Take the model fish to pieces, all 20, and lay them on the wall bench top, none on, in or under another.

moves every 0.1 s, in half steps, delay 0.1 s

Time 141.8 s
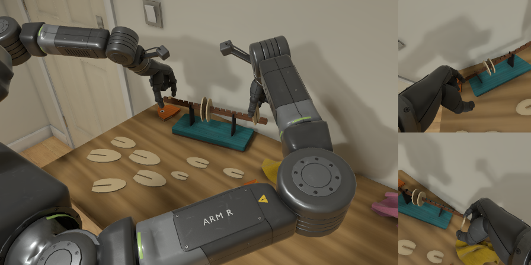C536 R539609424484598507550502586022t515520624i515572625m507543570r490540562l478540556e538580320 L480613458521597490457500410035t515488625i515418625m506457574r490459566l479461559e380566446

R572520419488506483500 L593506520488500470500
R574524419488506483500 L583530515489500474500
R571526422488506483500e505510446 L554550510492500484500
R565528428491506484500e503510446 L525556504
R549522439491504486500e501508458 L506550500e509522503
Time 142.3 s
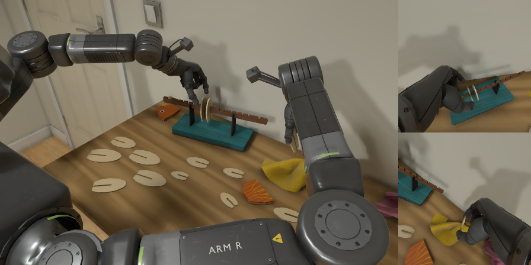C536 R559616404499600498555503583022t515520624i515572625m507543570r490540562l478540556e539583304 L501619461539590481456500410035t515488625i515418625m506457574r490459566l479461559e391576446

R534518455492502490500 L499538498
R516506478 L497514499
R506502492
hold
hold
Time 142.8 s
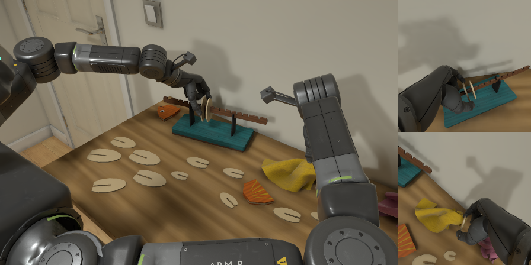C536 R566619396504600494556503582022t515520624i515572625m507543570r490540562l478540556e539584300 L501625461539590481457500410035t515488625i515418625m506457574r490459566l479461559e391578447

hold
hold
L497498499
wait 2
R515502480496504495500
R533508460494506489500
R548520442491506486500
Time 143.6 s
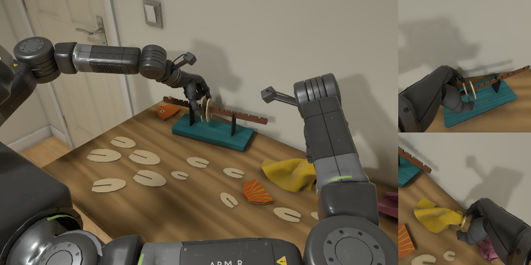C536 R568620393507599492558503581022t515520624i515572625m507543570r490540562l478540556e539585298 L501625461539590481457500410035t515488625i515418625m506457574r490459566l479461559e391578447

R555532438491504486500
R553548438491504486500
R547558444491504486500
R536562456491506486500e496514476
R523560469491506486500 Lt500498500i500503500
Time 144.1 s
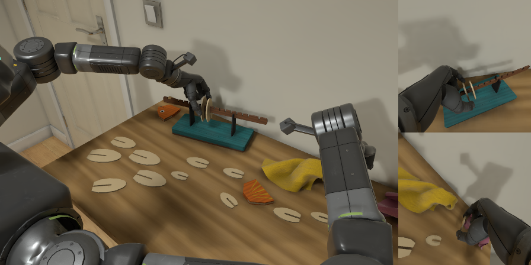C536 R582632378518597484561502579022t515520624i515572625m507543570r490540562l478540556e538590289 L501625461539590481457500410035t515488625i515418625m506457574r490459566l479461559e391578447

R508556485493504485500 Lt500492500i500508500
R496552499494504487500t500502500l500500499 Lt500499500i500502500
R490538508495502491500t500501500i500499500l500500499 Lt500496499i500503500m500500498r500500498l500500499
R487526511t500499500i500501500l500500501 Lt500497500i500503500m500499500r499500500l500500501
R489514506t500499500i500502500l500500501 Lt500496500i500505500
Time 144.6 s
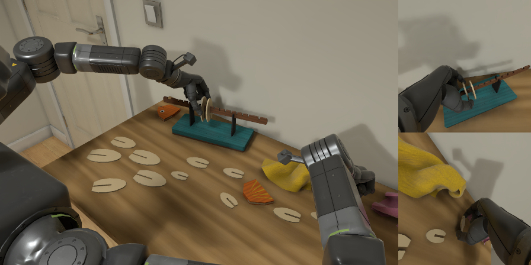C536 R583645376526594477564501577023t515520624i515572625m507543570r490540562l478540556e539593290 L501626461539590481457500410029t515484624i515423625m506457574r490459565l479461559e391577447

R491506503t500498500i500503500 L497494499t500496500i500505500m500500501r500500501
R494494502t500496500i500504500m500500501r500500501 L496484499i500503499m500500499l500500499
R494482502t500494500i500506500m500500502r500500502l500500501 L496472499m500500497r500500498l500500498
R487456511504498505500i500505500m500500503 L496456499m500500497r500500497l500500497
R476432523508496512500m500500503r500500502l500500501 L496444499m500500497
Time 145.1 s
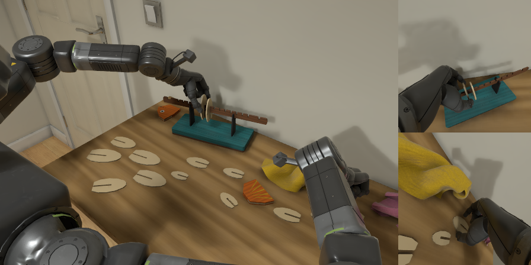C536 R582645377526594478564501577030t515515624i515578625m507543571r490540563l478540557e539592290 L501622461539590481457500410027t515482625i515425625m506456572r490459565l478461558e391576446

R462416538509496516500r500500502l500500501e502472520 L496434499
R449416550509494516500m500500502l501499502e503466535 L493438498m500500498r500499498l501500499
R440420562509494516500 L472448499502498506500
R433426566512494517500 L448458501504494513500
R430436569512494517500 L422484505507492521500e463468497
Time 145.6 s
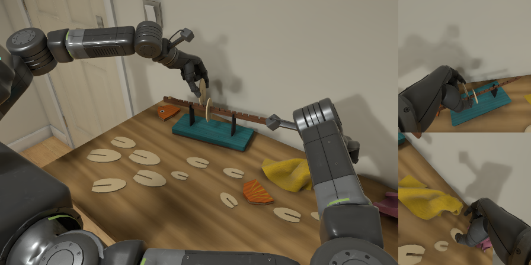C536 R571625390514598487560502580033t515513624i515580625m507543574r490540566l479539559e539585298 L498608461537591483458500409026t515482625i515425625m506456569r490459562l479460556e388569445

R430440574512492517500 L407506512509492527500e456474500
R428446574510492518500 L401524518509492528500e453484503
R426452575510494518500 L404534521508490529500e457492504
R424458576512494517500 L409544524508490529500e463498504
R424464576512494517500 L414550526510490530500
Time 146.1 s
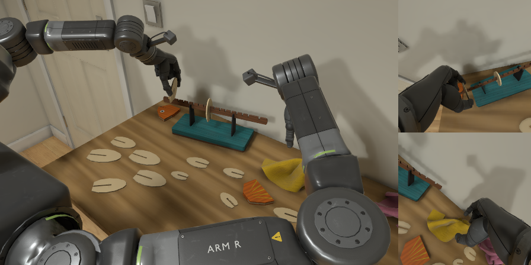C536 R552612409499600497555503583033t515513624i515580625m507543574r490540566l479539559e538580313 L474612466516598492465498406026t515482625i515425625m506456569r490459562l479460556e376565446

R425470578512494517500 L419554529510492530500
R423472580512494517500e484488566 L423556530508492529500
R421478581512492517500e482490565 L429562528508490529500
R421484581512494517500e479496570 L441562526509490527500
R421494581512494517500e477502571 L456558519508492523500
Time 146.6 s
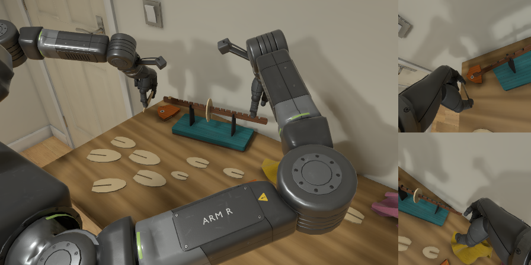C536 R532605431484598507549502587033t515513624i515580625m507543574r490540566l479539559e535578330 L454627474491600500474498404026t515482625i515425625m506456569r490459562l479460556e372568447

R424498582512494517500 L473542513506496517500
R423508580512494517500 L487522504503498509500
R424520576512494517500
R431540565512494517500 L497498499
R440556556511494515500
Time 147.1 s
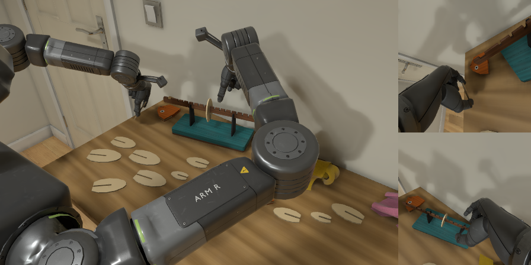C536 R513608452468594515544501590033t515513624i515580625m507543574r490540566l479539559e528582346 L448635477481598503477499403026t515482625i515425625m506456569r490459562l479460556e374569448

R463566533508496510500e492540521
R479566513e499532509
R494552500
R497536497
R499516498
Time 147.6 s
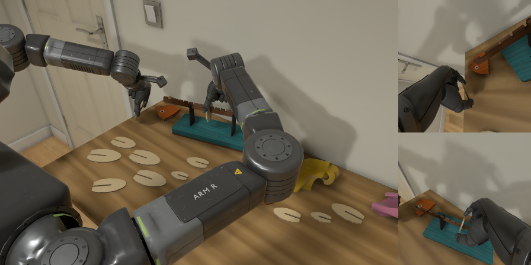C536 R505623459462591518542500591033t515513624i515580625m507543574r490540566l479539559e528590349 L448635477481598503477499403026t515482625i515425625m506456569r490459562l479460556e373569448

hold
hold
hold
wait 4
L500528500504496513500
Rt500503500i500497500 L503556501508492525500t499498499i500502500e565516498
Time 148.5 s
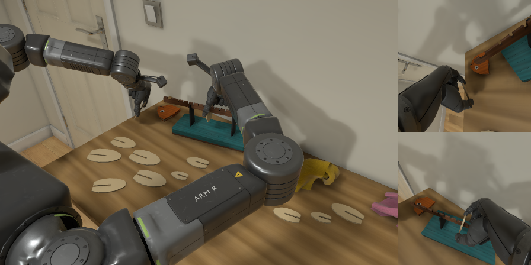C536 R505624459463591518542499591033t515513624i515580625m507543574r490540566l479539559e528590349 L448637477479598504478499403026t515482625i515425625m506456569r490459562l479460556e375570448

Rt500509500i500492500 L510562499508492523500t500499500i500501500
Rt500502500i500498500 L518542496504496511500t500501500i500499500
Rt500504500i500497500m500500498r500500499l500500499 L513524496i500499500
Rt500499500m499500500r500500501l500500501 L505510496t500507500i500493500m500500502r500500501l500500501
Rt500503500i500495500m500500499r500500499l500500499 L499496498502500499500i500494500m500500503r500500502l500500502
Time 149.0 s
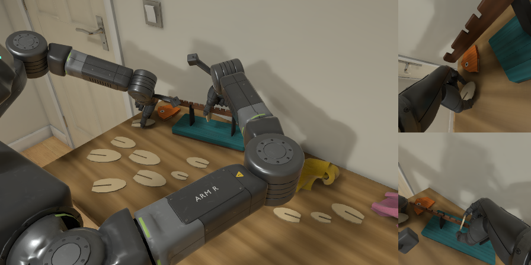C536 R505624459463591518542500591026t515518624i515575625m506543573r490540565l479539559e528590349 L450647477468595506481500402029t515483625i515423625m506456570r490459562l479460556e386574447

R499494498m500500498r500500498l500500498 L499484498t500505500m500500504
R499476498t500503500i500496500m500500497 L504460499499502496500r500500502l500500502
R497454499t500504499i500496499r500500497l500500498 L509440497497504491500t500495500i500503501m500500502r500501503l500500502
R496428499i501495499m500500498l500501498 L517420494498504488500t500489500i500509501e485464492
R496420493499500498500r499501498 L527412491498504486500t500488500i500512500e494462487
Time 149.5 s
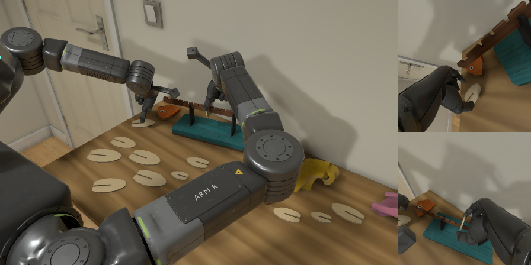C536 R505617459462591518542500591024t515519624i515573625m506543570r491540562l479539557e527587349 L452637477473596506479500402030t515484625i515422626m506456574r490460566l479461559e383570447

R496432468497500492500 L540410487498506486500t500489500i500513500e504466486
R498462435492500484500 L549420484496506487500t500490500i500507500e518474485
R498490410488500477500 L560424484496506487500t500497500i500506500
R497514396486500471500e526474439 L568430482498506486500t500496500i500505500
R496536392486500469500e525482437 L573444478498506486500t500498499i500505499r500500499
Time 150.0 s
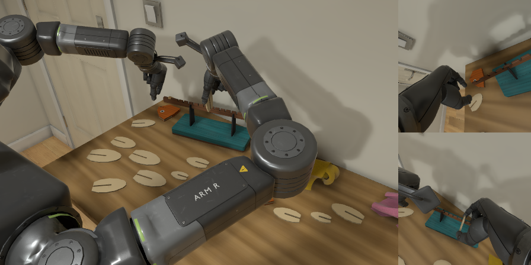C536 R505609442477597512542499591024t515519624i515573625m506543570r490541561l478540556e531578339 L467617473485599504474500403012t515472625i515435626m506456574r490460566l479461560e388562442

R494546392484500470500e522488440 L577456477497504484500t501496499i501505499m500500498r500500498l500500498
R494556399484500470500 L577472479497504484500t500499500i500502500m500500501r499500500l500501500
R491562404483500468500 L576484481497506484500t500499500i500499500m500500501r500500501
R492570412483500468500 L560494484498506486500r500500501
R491570423484498472500 L540498487498504486500l501500500
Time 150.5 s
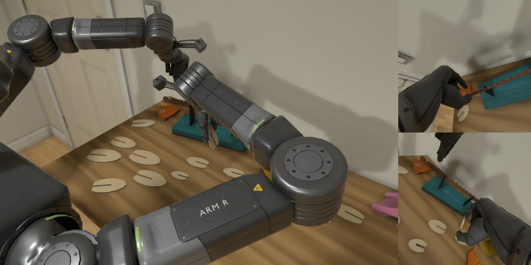C536 R504622419502600500543499590024t515519624i515573625m506543570r490541561l478540556e535577328 L485611468496600501470500405007t515469624i515438625m507456574r490460566l478461560e398562439

R489564442486498475500 L516500492
R489548461489500480500e497504511
R492526482t501505500e497496509 L498498501499502498500
Re497496505
R497498499
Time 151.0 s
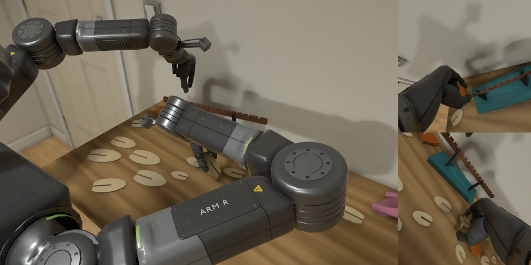C536 R503635407518598491542500591024t515519624i515573625m506543570r490541561l478540556e536578328 L489611467502600500468500405007t515469624i515438625m507456575r490460566l479461559e401564438

hold
R497498499499500498500
R497498499
hold
R495512497496500493500
R489540491491500480500
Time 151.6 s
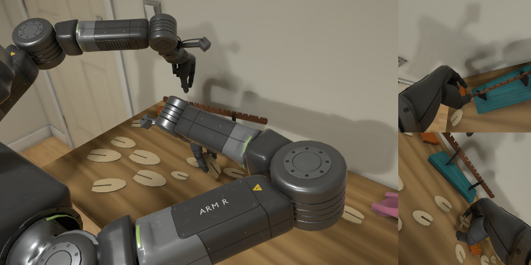C536 R504635407519598491542500591024t515519624i515573625m506543570r490541561l478540556e535578329 L489611467502600500468500405007t515469624i515438625m507456575r490460566l479461559e401564438

R483556493490500476500t500502500i500498500 L510500492
R479550501492500484500t500499500i500499500 L536500482
R483534506i500501500 L563506469e569510467
R488520502t500498500i500502500 L581516458e584514453
R494504500t500498500i500503500 L572532462
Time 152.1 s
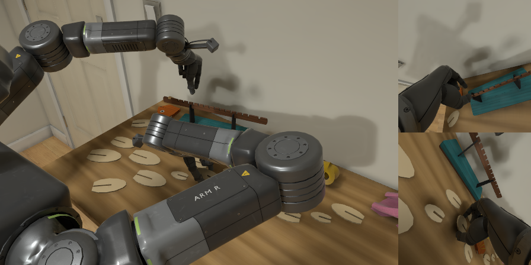C536 R500646407531594485542501591025t515518624i515573625m506543570r490541561l478540556e532582339 L498612463501600499468500405007t515469624i515438625m507456575r490460566l479461559e412566432

R496492499t500496500i500505500m500500501r500500501l500500501 L546546474e551542481
R503468503504500505500t500496500i500506500m500500503r500500502l500500502 L520552489t500496500i500503500e522548501
R518440509508500516500 L505546496
R539418515513500525500t500506500i500495500m500500504r500499504l501499503 L499528498t500496500i500504500
R559414520514500531500i500495500 Lt500496500i501504500
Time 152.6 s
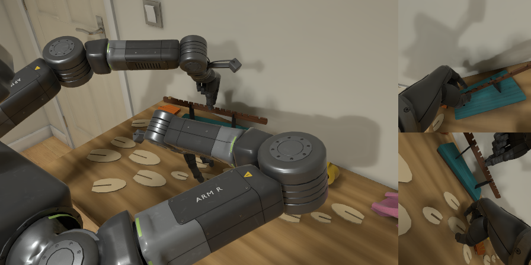C536 R502639408524596488542500591033t515514624i515580625m506543572r490541563l478540557e535579331 L507623458501600499469500405003t515466624i516440625m507456575r490460566l479461559e419574431

R576418527516500535500i500495500
R587426534516500535500t500505500i500495500e517506436 Lt500497500i501504500
R593438539518500534500t500502500m500500499r500500499e510508454 L496492501t500496500i500504500
R597448544518500534500t500503499i500496499m500500497r500501498l500500498 L496480501i500504500
R599460543518500534500t499500500i500499500m500501500r500501500l500499500 L496464499i500502500e501498497
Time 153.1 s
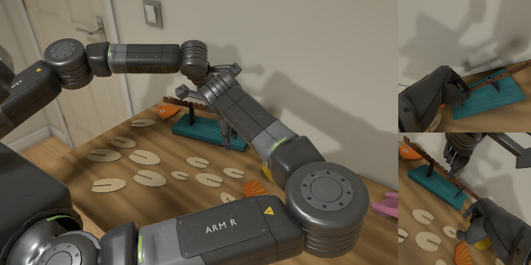C536 R523621417494600502542500591020t515522624i515571626m506543574r490540566l479539559e538581317 L508624458501600500468500405000t515462624i516445626m507456575r490460566l479461559e419574431

R598474541518500534500t500503499i500496499m500500499r500500499l500500499 L495456497t500498499i500503499m500500499r500500499e501500497
R588482538517500532500t500500501i500501500m500500502r500500501l500500501 L480462492504500499500m500500497r500500497l500499498e487504513
R568488528517500532500t500503500i500497500m499500500 L457478478511500496500t500496499i501505499l500500498e458498531
R542494518513500525500t500499501i500502501m500500501r500500501 L442500471515500493500m500500497r500500497l500500498
R517494507508502512500t500499500 L443514473515500493500m500500497r500499498l500499498
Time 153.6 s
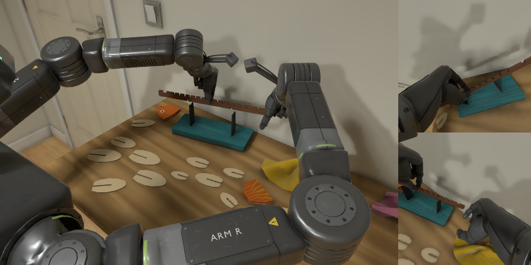C536 R543616426468593515542500591018t515524624i515570625m506543574r490540565l478539559e539586319 L504616456503600503468504405000t515462624i516445626m507456572r490460564l479461558e415574434

L460518480509500495500
L480510490
R497500499500500500500
L497500499
hold
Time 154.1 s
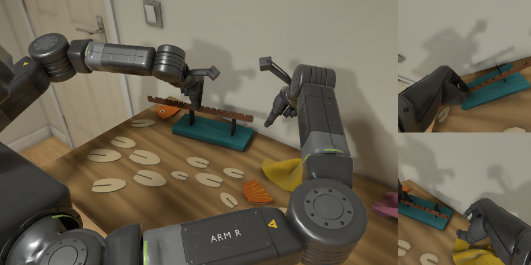C536 R545615427462591518542499591019t515523624i515571626m507543574r490540566l478539559e539588319 L496619453507599510469512406000t515461625i517446626m507456569r490459562l479460556e407574439

hold
hold
L496496501
R496496499
hold
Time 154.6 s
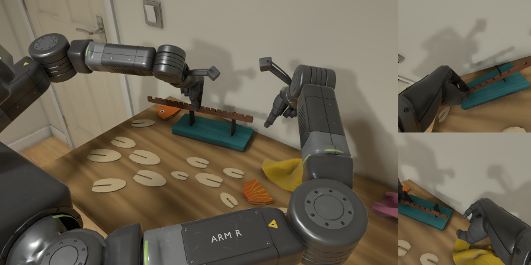C536 R545615427462591518542499591019t515523624i515571626m507543574r490540566l478539559e539588319 L496619453507599510469511406000t515461625i517446626m507456569r490459562l479460556e406574439

hold
hold
R472496524 L468516485511500494500
R447496551 L442538471522500491500
R426500575 L432568466525500487500
R421506581e476490575 L441588469525498487500e483536518
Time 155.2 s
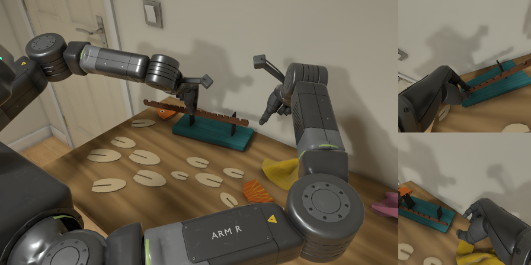C536 R539615434462591518542499591019t515523624i515571626m507543574r490540566l478539559e537587327 L489624450511597520469522407000t515461625i517446626m507456569r490459562l479460556e400576443

R426524575e475496570 L460592475524498490500e505538509
R437540563e478508560 L477580482524500490500t500497499i500503499e515540501
R458556539e485522539 L490560489516500492500t500499500i500501500e517536501
R477560518e494526519 L494542494509500495500t500501500i500499500e513528500
R489550506 L497520499504500499500t500501500i500499500
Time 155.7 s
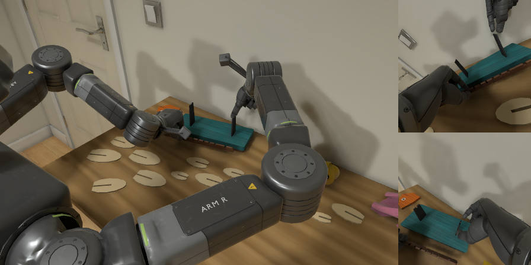C536 R524625450462591518542500591019t515523624i515571626m507543574r490540566l478539559e533589339 L482644446520591537473541413000t515462625i516445626m507456569r490459562l479460556e402585444

R494532500 L497504499t500502500i500498500
R496516499 L494498494t500503500i500497500
L490496489t500506500i499494500m500500501r500500501l500500501
L486496484t500507499i499492499m500500503r500500502
L485494482m500500502l500500502
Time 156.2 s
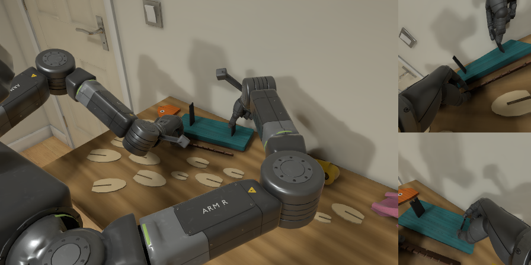C536 R523631450462591518542499591019t515523624i515571626m507543574r490540566l478539559e533592339 L481645444520590538473542413003t515467625i516441626m507456570r490459562l478460556e403585444

L489488487t500503500m500500502r500500502
L496480495499500498500m500500502r500500502
L499460504490504495500t500506500i499494500l500501501
L499438515479508492500t500506500i499493500r500501501e446466516
L501418529472512490500m500500501e430458517
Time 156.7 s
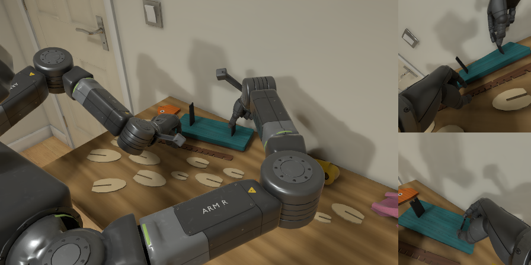C536 R523631450462591518542499591019t515523624i515571626m507543574r490540566l478539559e533592339 L480640443522592533472539412013t515473624i515433625m507456573r490459565l478460558e397582446

L504410539469514489500i500497500l501500501
L510412549468514487500l501500501
L514420561468514487500
L521440575468514487500
L525462582468514487500e477516508
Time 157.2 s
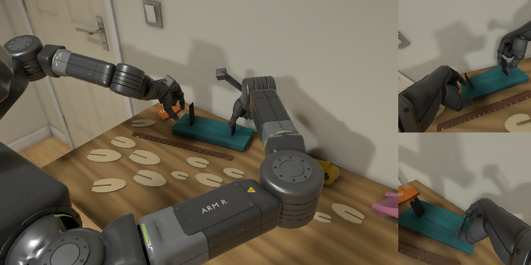C536 R523631450462591518542499591019t515523624i515571626m507543574r490540566l478539559e533592339 L484619454533594504464516408019t515477624i515429625m507456574r490460566l479461560e381577449

L525506570471512489500e490530508
L522544547475510489500e501544508
L514564525485506492500e503546508
L506562506
L501546497
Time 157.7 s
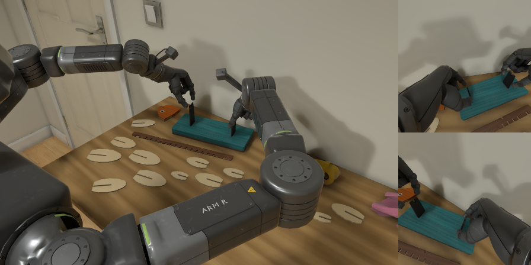C536 R523631450462591518542499591019t515523624i515571626m507543574r490540566l478539559e533592339 L490626466539590481457501410019t515477624i515429625m507456574r490460566l479461560e380586451

L501532496500500500500
L499516498
L499506498
hold
hold
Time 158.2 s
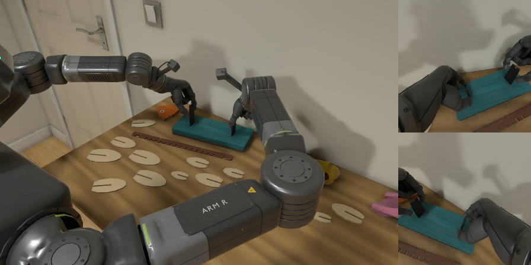C536 R523631450462591518542499591019t515523624i515571626m507543574r490540566l478539559e533592339 L490632466539590481457500410019t515477624i515429625m507456574r490460566l479461560e380588451

hold
hold
hold
R499498498 L499498498
R501498497
L499498498
R499498498
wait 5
Rt500503499i500496499 Lt500494500i500505500
Rt500504499i500495499m500500498r500500498l501500499 Lt500489500i500510500
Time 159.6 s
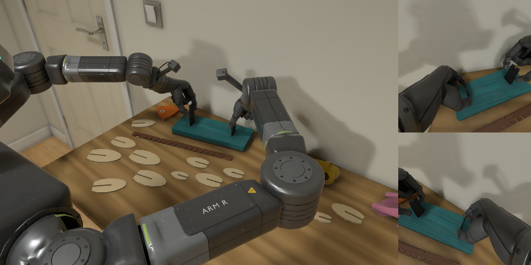C536 R524631450462591518542499591019t515523624i515571626m507543574r490540566l478539559e533592339 L491632466539590481457500410019t515477624i515429625m507456574r490460566l479461560e380588451

Rt500502500i500497500m500501500r500499500l501500500 Lt500496499i500503499m500500499l500500499
R499498498t500502500i500498500m500500499r500500499l501500499 Lt501496499i501503499m500500498r500499498l500500498
Rt500499500i500502500m500500502r500500501l500500501 Lm500500497l500500497
Rt500499500 Lt501495500i501505500m500500497r500500497
Rt500501500i500498500 Lm500500497r500500498
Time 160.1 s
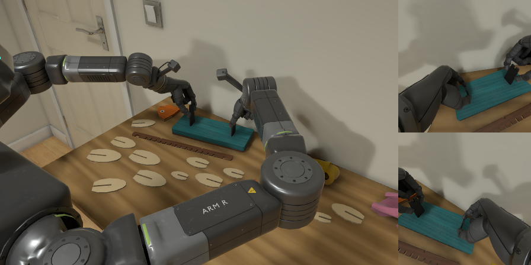C536 R524631450462591518542499591015t515526624i516568625m507543574r490540565l479539559e533592339 L491632466539590481457500410012t515471624i516433625m507456572r490459564l479461557e380588451

Rt500507500i499496500 Lt500496499
Rt500506500i500493500 Li500504499r500499499l500499499
Rt500503500i500498500m500500498r500500499l500500499
Rt500501500m500500497r500500498l500500498
R499496498i500498499r500500497l501500497
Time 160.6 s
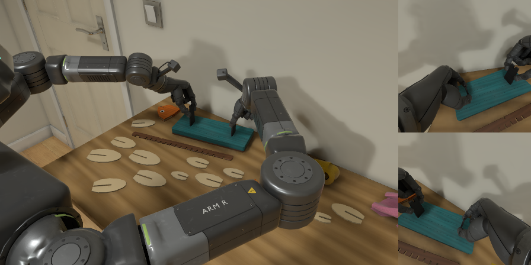C536 R524631450462591518542499591012t515528624i515566626m507543574r490540565l478539559e533592339 L491632466539590481457501410011t515471624i515434625m507456570r490459562l479460556e380588451

R497494499t500504499i500495499m500500497 L499494498
R497484499r500501498l501501498 L499484498
R497472497 L499472498
R497460497 L497462499
R497458497 L499460498
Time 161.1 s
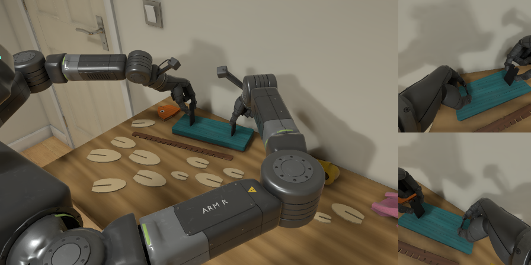C536 R524628450463591518542499591011t515528624i515565626m507543570r490541562l479540556e533590339 L491629466539590482457501410011t515471624i515434625m507456570r490459562l479460556e381587451

R497472499 L500474500
hold
L497498499
hold
hold
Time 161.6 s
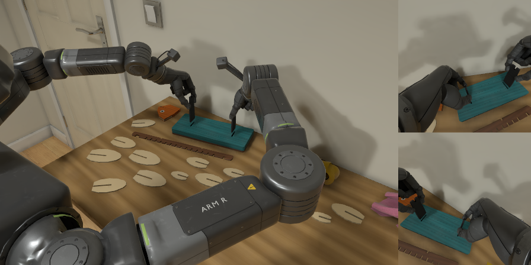C536 R524624450462591518542499591011t515528624i515565626m507543570r490541562l479540556e533589339 L491625466539590481457500410011t515471624i515434625m507456570r490459562l479460556e381585451

hold
R501496464494500489500 L477498476502492512500e499478496
R502498430491500480500 L453498454503484522500
R505496399489500474500e524470425 L434496433505482528500
R504502385487500473500e522476419 L422500425506482530500
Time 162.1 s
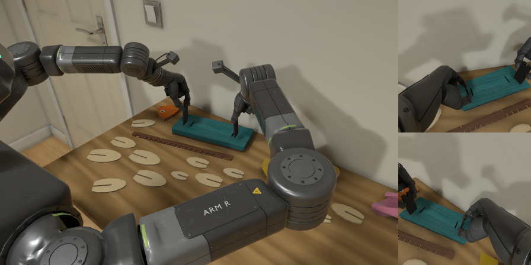C536 R524624438473595514542499591011t515528624i515565626m507543570r490541562l479540556e536585329 L482625459530594486464498407011t515471624i515434625m507456570r490459562l479460556e379580450

R503504381487500475500e518482414 L418506424506482532500
R503506383487500475500e513486413 L419510426504482532500
R505510382486500475500 L418514424504480530500
R506512384485500473500 L418514424504480530500e516474491
R506514384485498473500 L415516423504482532500e523472488
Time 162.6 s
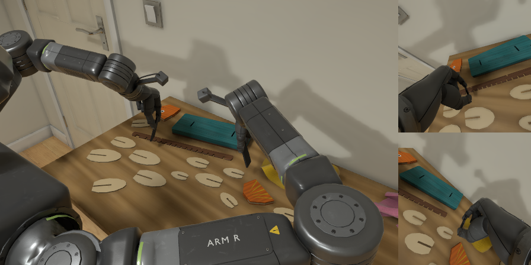C536 R526627407496600503543499590011t515528624i515565626m507543570r490541562l479540556e539582306 L461628440507600494482496402011t515471624i515434625m507456570r490459562l479460556e380572448

R505518382485498473500 L418518424504482532500
R507522382485500473500 L419524426504482532500e537444471
R507524386487500473500 L424526428504482532500e544418456
R505530393487500475500 L432532434504480532500e556420448
R501540407486500475500 L446542444504480530500e568452452
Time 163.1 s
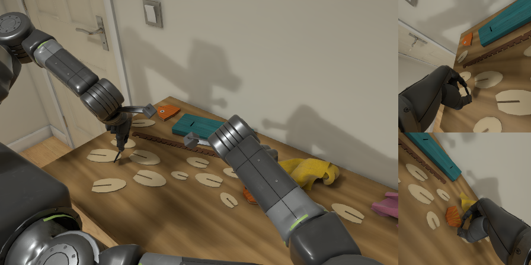C536 R529633378519598492542499591011t515528624i515565626m507543570r490541562l479540556e537587284 L440634422481598498498498400011t515471624i515434625m507456570r490459562l479460556e390558440

R490550444486500477500 L477550468504484524500e573488465
R478554484490500482500t500503499i500497499m500500499 L507552489502488518500t500497499i500503499
R475548506494500489500t500501500i500499500 L520546502499494511500t500499500i500501500
R478538509t500499500i500501500m500500501 L516536503499498504500t500501500i500499500
R485522505t500498500i500502500m500500501 L508520499t500502500i500498500
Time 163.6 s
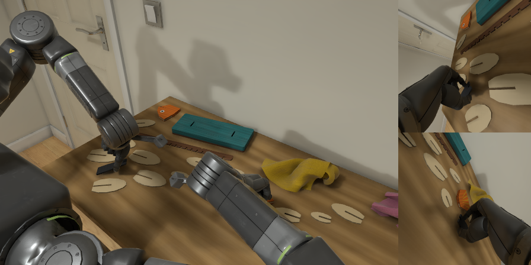C536 R526646372531594485542500591012t515527624i515566626m507543570r490541562l479540556e538590286 L439646419467594498507500400012t515472624i515433625m507456570r490459562l479460556e404560435

R490508501t500498500i500502500 L503510497t500502500i500498500
R496494499t500497500i500503500 L499498498t500503500i500497500
R497482499501500502500t500497500i500505500r500500501l500500501 L498484501t500504500i500497500m500500501r500500501l500500501
R500452500502500506500i500504500m500500502r500500502l500500502 L495458504501500496500m500500502r500500502l500500502
R506422500506500511500i500502500 L492436509501500491500t500503500m500501503l500501503
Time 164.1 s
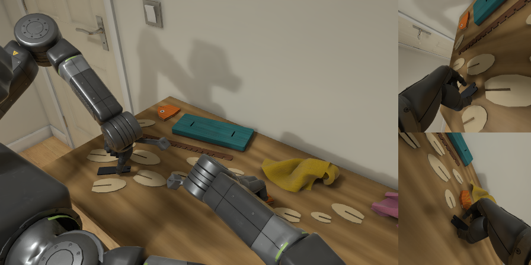C536 R525643372530594485542501591018t515523624i515571626m507543571r490541563l479540557e538590286 L440644419468595498507500400018t515476624i515430625m507456570r491459563l478460557e403559435

R516396503508500516500t501494500i500506500r500500502 L488418521500500487500t501507500i500493500m499501503r499500502
R527388504508500518500t501489500i500511500m499500502l500499501 L483412533500500487500t501512500i500488500m499500502e423438492
R541386510508500518500t500484500i500515500r500499501 L481412551502500487500t500517500i500484500m500500502r500501502e413434485
R550396511508500518500t500482500i500517500r500499501l500499501e493480485 L478418560502500487500t500518500i500483500l501500501e408452490
R555420513508500518500t500481500i500518500 L475428570502500487500t500519500i500482500m500500501
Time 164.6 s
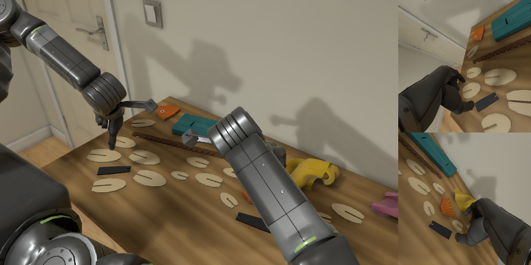C536 R533617373515599492542501591042t515508624i515586626m506543574r490540565l479539559e535585279 L437623428479598499507500400043t515493624i515413626m506457574r490460566l478461559e383546434

R551444513509500516500t500486500 L473434576502500487500t500513500i500488500
R530472509506500511500 L472446581502500487500
L472458581502500487500
L475472570502500487500
R497498499 L478484554502500487500
